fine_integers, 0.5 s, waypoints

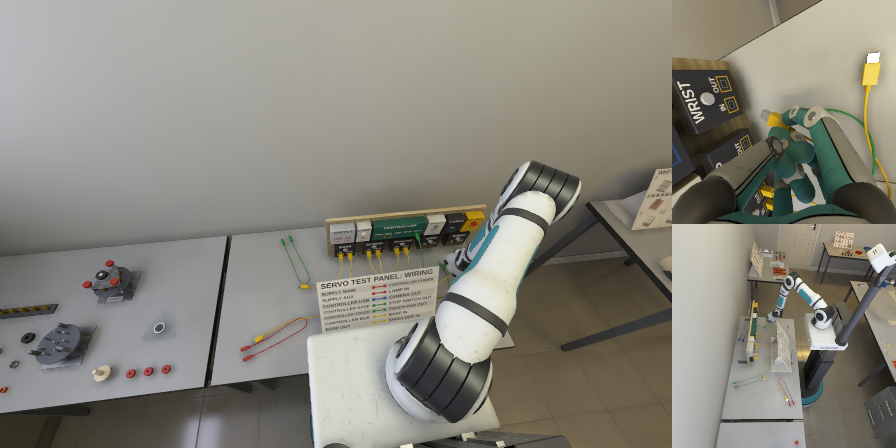R 456 -386 895, 36 -28 -89, -21 90 -37, 21, tips 0 33 86, 12 -8 145, -4 -10 125, -10 8 144, 18 6 102. Base. Camera 15 173 1875, 59 -9 -80, -14 -99 0
45558,-38609,89530,-3935,27403,-4853,2140,0,3253,8640,1216,-754,14521,-355,-1000,12458,-998,827,14403,1808,578,10206,0,0,0

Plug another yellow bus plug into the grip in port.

51414,-33115,88168,-11142,24889,-3738,2150,0,2854,9979,-482,339,13323,-1304,-1816,10646,421,-395,13226,2053,716,9055,-11,-5,-1
